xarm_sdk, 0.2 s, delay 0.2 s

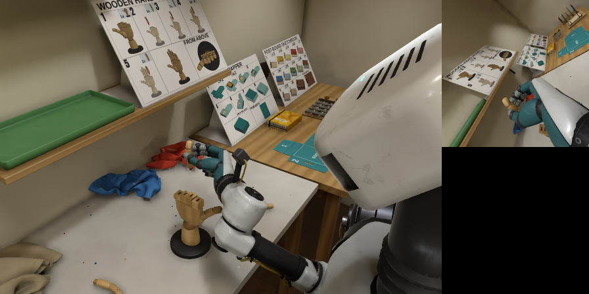R 463 -395 300, 100 -4 2, -4 -100 -5, 10, tips 15 34 124, 24 59 125, 6 60 125, -10 43 56, -22 42 51. Base. Camera 61 258 761, 38 -78 -50, -90 -44 0
arm.set_servo_cartesian([462.7, -395.3, 299.8, -67.9, -87.1, -114.3])
arm.set_gripper_position(91)
arm.move_thumb(14.8, 34.2, 123.7)
arm.move_index(23.9, 59.1, 124.9)
arm.move_middle(6.0, 59.8, 124.7)
arm.move_ring(-10.0, 42.6, 56.0)
arm.move_little(-21.6, 41.6, 51.1)
base.move(0.0, 0.0, 0.0)

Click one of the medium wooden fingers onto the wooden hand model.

arm.set_servo_cartesian([439.6, -392.2, 284.4, -92.8, -75.1, -98.0])
arm.set_gripper_position(0)
arm.move_thumb(17.8, 51.2, 117.6)
arm.move_index(22.1, 50.7, 122.2)
arm.move_middle(6.0, 52.1, 121.6)
arm.move_ring(-10.1, 42.9, 55.9)
arm.move_little(-21.2, 41.6, 51.1)
base.move(0.0, 0.2, 0.0)
